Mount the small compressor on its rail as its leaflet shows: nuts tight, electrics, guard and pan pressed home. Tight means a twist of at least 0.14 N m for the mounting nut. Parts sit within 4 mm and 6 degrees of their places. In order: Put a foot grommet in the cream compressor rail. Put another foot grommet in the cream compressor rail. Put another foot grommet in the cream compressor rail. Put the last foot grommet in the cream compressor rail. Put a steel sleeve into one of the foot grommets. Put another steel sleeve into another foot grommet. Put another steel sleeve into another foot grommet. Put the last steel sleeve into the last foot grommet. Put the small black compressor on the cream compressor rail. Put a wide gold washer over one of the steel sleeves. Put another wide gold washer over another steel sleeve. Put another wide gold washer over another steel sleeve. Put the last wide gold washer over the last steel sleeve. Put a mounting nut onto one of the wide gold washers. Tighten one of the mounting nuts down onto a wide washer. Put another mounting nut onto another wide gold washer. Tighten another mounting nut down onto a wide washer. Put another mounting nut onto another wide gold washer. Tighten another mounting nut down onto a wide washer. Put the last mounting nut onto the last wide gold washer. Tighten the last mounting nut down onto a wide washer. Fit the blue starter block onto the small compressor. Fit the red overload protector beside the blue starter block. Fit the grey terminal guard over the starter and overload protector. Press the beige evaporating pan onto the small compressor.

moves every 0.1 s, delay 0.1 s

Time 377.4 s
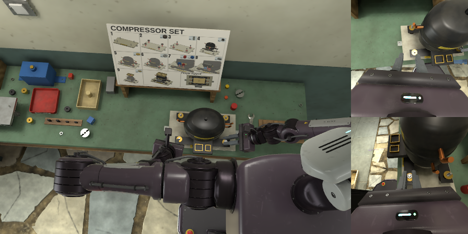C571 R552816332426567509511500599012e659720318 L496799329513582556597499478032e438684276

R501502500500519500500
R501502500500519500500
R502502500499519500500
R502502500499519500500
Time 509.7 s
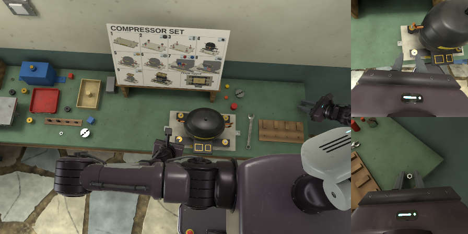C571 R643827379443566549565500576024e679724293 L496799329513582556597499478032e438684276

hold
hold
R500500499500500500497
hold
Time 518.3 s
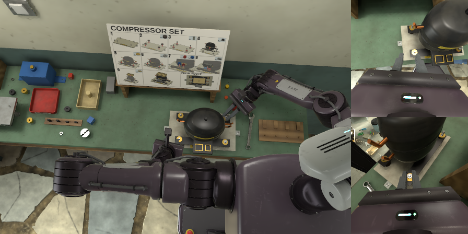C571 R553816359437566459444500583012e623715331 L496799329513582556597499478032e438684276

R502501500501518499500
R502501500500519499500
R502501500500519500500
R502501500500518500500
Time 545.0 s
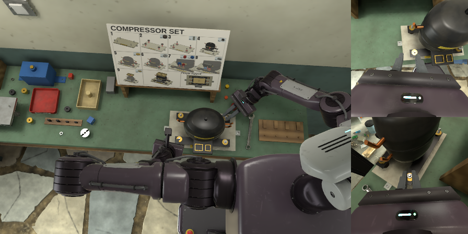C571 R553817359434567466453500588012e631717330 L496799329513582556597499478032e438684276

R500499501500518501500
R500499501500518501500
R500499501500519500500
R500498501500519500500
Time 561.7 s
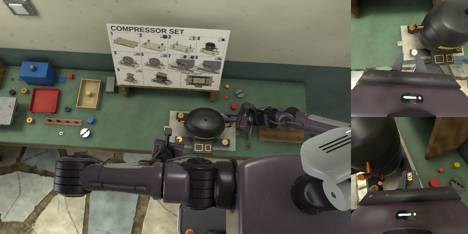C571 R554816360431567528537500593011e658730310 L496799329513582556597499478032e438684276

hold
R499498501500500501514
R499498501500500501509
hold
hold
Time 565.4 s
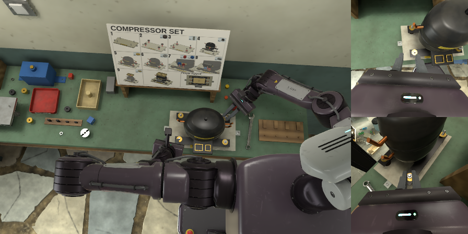C571 R554816358439567457443500582012e622715331 L496799329513582556597499478032e438684276

R499499501500518501500
R499499501500518501500
R499499501501518501500
R499499501500518501500
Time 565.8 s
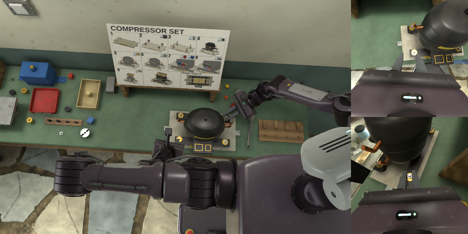C571 R553816359430567475466500594012e639717329 L496799329513582556597499478032e438684276

R499499501500518500500e527513484
R499498501500519501500e525514482
R499498501500519501500
R499498501500518501500
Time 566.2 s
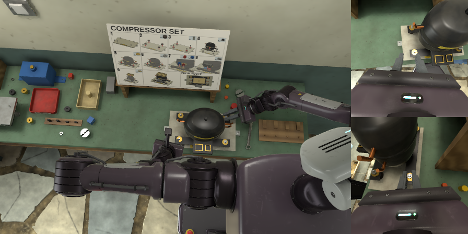C571 R553816359426567496495500600012e651722321 L496799329513582556597499478032e438684276

R499498501501518501500
R499498501501518501500
R499498501500518501500
R500498501500515501500
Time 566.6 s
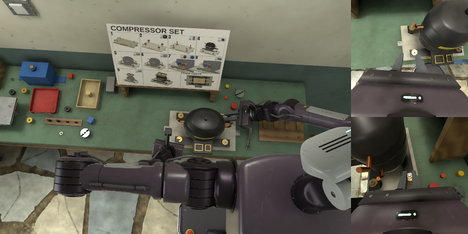C571 R553816360427567515519500598012e656726315 L496799329513582556597499478032e438684276

R500498501500512501500
R500498501500507501500
hold
hold
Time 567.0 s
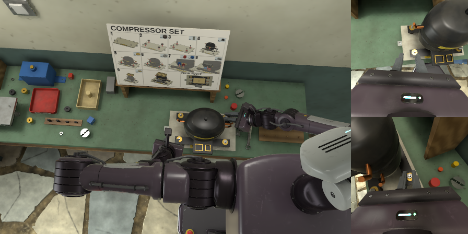C571 R553816360431567528537500593012e658729311 L496799329513582556597499478032e438684276

R500498500501500501515
R500498500501500501509
hold
hold
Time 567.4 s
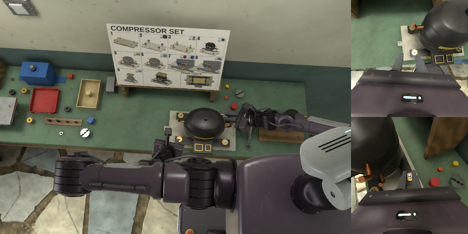C571 R553816360431567528538500593012e658729311 L496799329513582556597499478032e438684276

R500499499
hold
R501500498500499500500
R501500498500494500500
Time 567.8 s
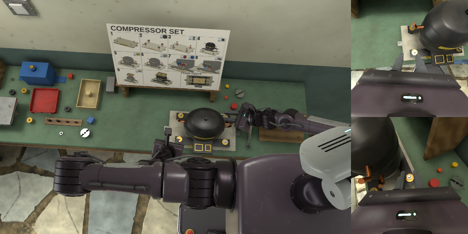C571 R553816361431566529538499593021e658729311 L496799329513582556597499478032e438684276

R501499498500489500500
R501499499500486500500
R500500498500483500500
R500499498500481500500
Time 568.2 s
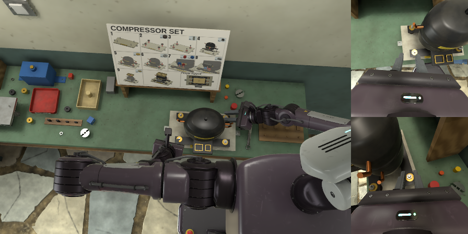C571 R553816360427566516521499598021e655726316 L496799329513582556597499478032e438684276

R501499498500481500500
R501499498500482500500
R501500498500482500500
R501500498500481500500
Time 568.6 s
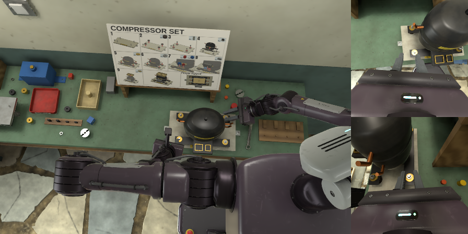C571 R553816360425566494492499600021e648721323 L496799329513582556597499478032e438684276

R501499498500481500500
R501499498500482499500
R501499498500482499500
R501499497500482500500
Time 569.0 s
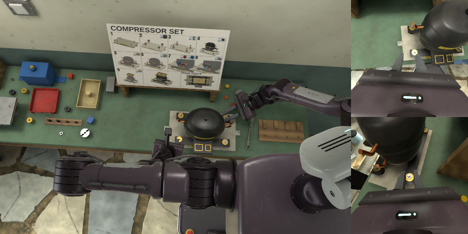C571 R553816359429566476467499594021e638718329 L496799329513582556597499478032e438684276

R501499498500482500500
R501499498501484500500
R501498499501488500500
R502499498500494500500
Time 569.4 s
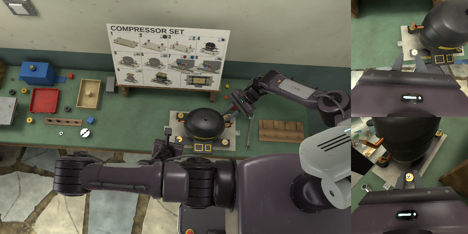C571 R553816359439567457441499581021e618716331 L496799329513582556597499478032e438684276

R502499497500498500500
hold
R501499498500500500479
hold
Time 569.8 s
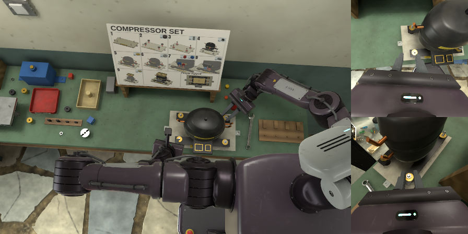C571 R553816359441567454438499579021e617716330 L496799329513582556597499478032e438684276

hold
hold
hold
hold
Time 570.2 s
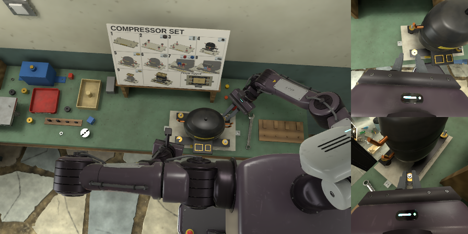C571 R554816358441567454438500578012e616716330 L496799329513582556597499478032e438684276

R500499501501501500500
R500499501501506500500
R500499501501511500500
R499499501500515501500
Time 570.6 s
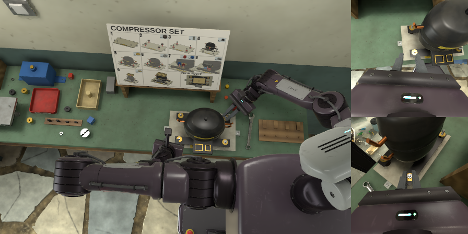C571 R553816359438567459445500583012e622715331 L496799329513582556597499478032e438684276

R499499501500517501500
R499499501501518500500
R499499501501519500500
R499499501500519501500
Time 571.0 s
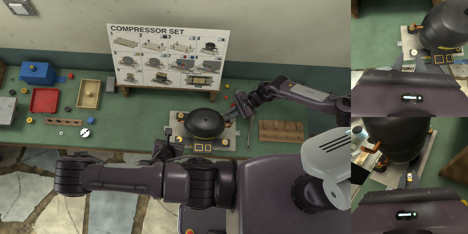C571 R553816359430567475466500594012e635717329 L496799329513582556597499478032e438684276

R500499502500518501500
R500498502500518501500
R500498502500519501500
R500498502501519501500
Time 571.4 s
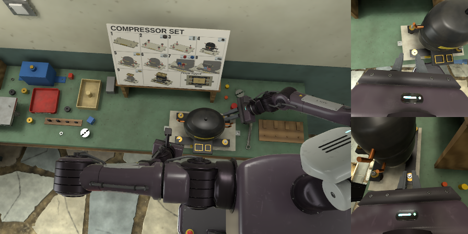C571 R553816359426567499498500600012e651723321 L496799329513582556597499478032e438684276

R500498502501518501500
R500498502500518501500
R500498502500518501500
R500498501500516501500
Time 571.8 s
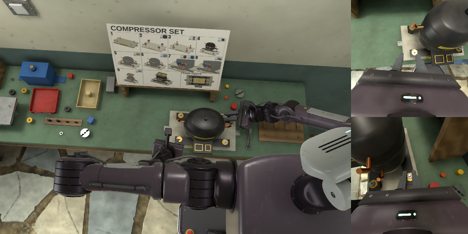C571 R553816360428567520526500597012e657727313 L496799329513582556597499478032e438684276

R500498501500512501500
R500498501500507501500
hold
hold
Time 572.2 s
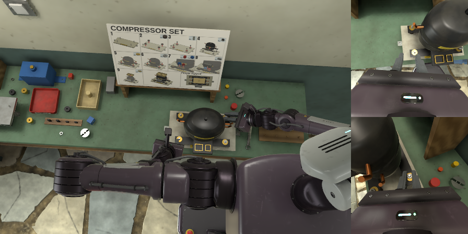C571 R553816360431567528538500593012e658729310 L496799329513582556597499478032e438684276

R500498500501499500515
R500498500501500501509
R500498501500500501500
hold
hold
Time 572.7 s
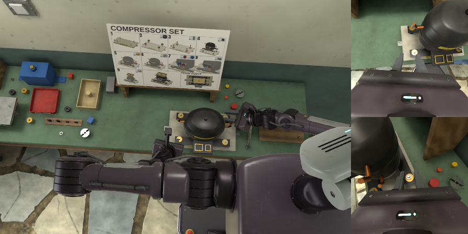C571 R553816361431566528538500593027e658729310 L496799329513582556597499478032e438684276

R501500497
R501500497500499500500
R501500498500495500500
R500499498501489500500
